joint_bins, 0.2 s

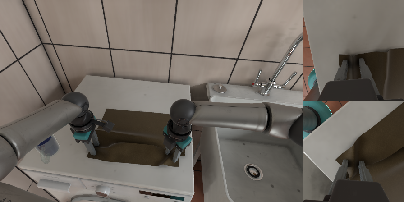R joints 75 -11 -95 76 76 -82 -50, 329 179 15, 2 4 -100, 66 75 4, 25. L joints 38 88 -57 97 85 -69 103, 317 458 15, 4 1 -100, 100 6 4, 26. Torso joints 258. Camera 30 215 553, 72 10 -69, 14 -99 1

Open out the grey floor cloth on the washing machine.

131 130 124 139 130 130 137 108 125 134 126 133 130 133 129 110 128
